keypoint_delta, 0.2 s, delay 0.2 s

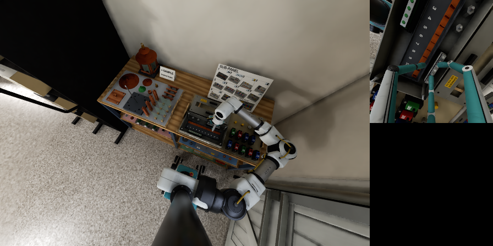R 227 920 349, 2 100 6, 40 -7 92, 38, tips 0 -24 199, 22 13 199, -22 13 199. Base. Camera 990, 0 93 37, 100 0 0

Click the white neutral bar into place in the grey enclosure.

R500499502497499492501501501t500500500i506500504m501502504 B500500500
